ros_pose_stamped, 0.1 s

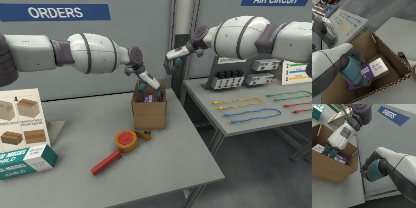R 959 -91 256, 21 13 -97, 22 96 17, 0, tips 21 55 152, 30 66 154, 6 61 153. L 819 41 145, 1 17 -98, 1 98 17, 64, tips 22 -16 153, 30 -101 155, 6 -100 155. Base. Head 0 38. Camera 239 0 565, 79 0 -62, 0 -100 0
right_pose: {position: {x: 0.9592, y: -0.0906, z: 0.2564}, orientation: {x: 0.121, y: 0.985, z: 0.077, w: 0.099}}
right_gripper: {position: 0.0000}
right_thumb: {thumb_x: 0.0206, thumb_y: 0.0553, thumb_z: 0.1521}
right_index: {index_x: 0.0299, index_y: 0.0661, index_z: 0.1541}
right_middle: {middle_x: 0.0060, middle_y: 0.0607, middle_z: 0.1529}
left_pose: {position: {x: 0.8189, y: 0.0412, z: 0.1452}, orientation: {x: 0.007, y: 0.996, z: 0.087, w: 0.003}}
left_gripper: {position: 0.0644}
left_thumb: {thumb_x: 0.0216, thumb_y: -0.0156, thumb_z: 0.1530}
left_index: {index_x: 0.0303, index_y: -0.1009, index_z: 0.1548}
left_middle: {middle_x: 0.0056, middle_y: -0.1000, middle_z: 0.1547}
base: {forward: 0.0000, left: 0.0000, turn_left: 0.000}
head: {pan: -0.002, tilt: 0.663}

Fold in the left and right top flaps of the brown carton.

right_pose: {position: {x: 0.9590, y: -0.0903, z: 0.2566}, orientation: {x: 0.121, y: 0.985, z: 0.076, w: 0.099}}
right_thumb: {thumb_x: 0.0244, thumb_y: 0.0763, thumb_z: 0.1434}
right_index: {index_x: 0.0292, index_y: 0.0522, index_z: 0.1483}
right_middle: {middle_x: 0.0068, middle_y: 0.0567, middle_z: 0.1505}
left_pose: {position: {x: 0.8193, y: 0.0421, z: 0.1747}, orientation: {x: 0.008, y: 0.996, z: 0.088, w: 0.002}}
left_gripper: {position: 0.0567}
left_thumb: {thumb_x: 0.0216, thumb_y: -0.0195, thumb_z: 0.1530}
left_index: {index_x: 0.0303, index_y: -0.0959, index_z: 0.1549}
left_middle: {middle_x: 0.0056, middle_y: -0.0951, middle_z: 0.1547}
base: {forward: 0.0001, left: 0.0000, turn_left: 0.000}
head: {pan: 0.000, tilt: 0.663}
